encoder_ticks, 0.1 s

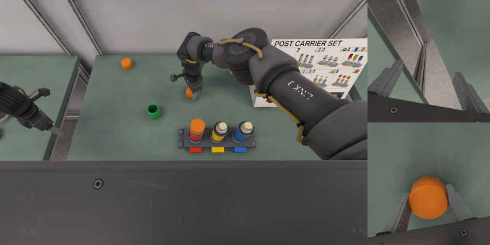R joints 75 -12 -128 36 -56 16 -147, 594 -39 19, 0 0 -100, 90 43 0, 53. L joints 87 73 -122 102 -57 -7 -100, 379 528 91, -1 0 -100, -61 -79 0, 80. Torso joints 926. Base. Camera 110 0 719, 41 0 -91, 0 -100 0
2898,1910,596,2461,1406,2235,379,53,3039,2874,665,3209,1402,1963,906,80,926,0,0,2048

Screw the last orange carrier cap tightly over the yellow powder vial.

2916,1923,607,2503,1400,2222,378,43,3039,2874,665,3210,1402,1963,906,80,926,0,0,2048
